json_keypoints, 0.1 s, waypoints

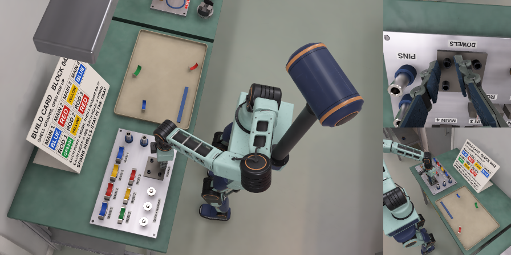R 339 211 59, 0 0 -100, -33 94 0, 26. Base. Camera 256 789 1641, 0 -43 -90, -97 -21 10
{"arm": {"points": [338.4, 210.7, 179.0, 346.3, 188.8, 59.1, 331.3, 232.3, 59.0]}, "base": [0.0, 0.0, 0.000]}

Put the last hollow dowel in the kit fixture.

{"arm": {"points": [338.0, 208.1, 193.8, 345.6, 188.0, 73.6, 330.6, 231.6, 74.2]}, "base": [0.0, 0.4, 0.000]}
